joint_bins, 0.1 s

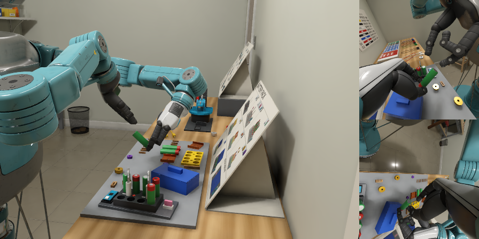R joints 94 28 -74 119 74 -73 -36, 453 -6 194, 63 -2 -78, -34 89 -30, 15, tips 15 25 125, 15 68 125, 7 43 74. L joints 88 5 -75 42 119 -90 -44, 505 -1 122, -51 0 -86, 0 100 0, 5, tips 16 -33 124, 16 -61 125, 7 -45 63. Torso joints 281. Camera 611 -827 442, -3 96 -28, 100 4 2

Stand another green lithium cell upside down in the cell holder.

128 128 128 128 128 128 127 40 128 128 128 128 128 128 128 128 128 128 128 128 128 128 128 128 0 127 131 129 127 126 128 128 128 128 128
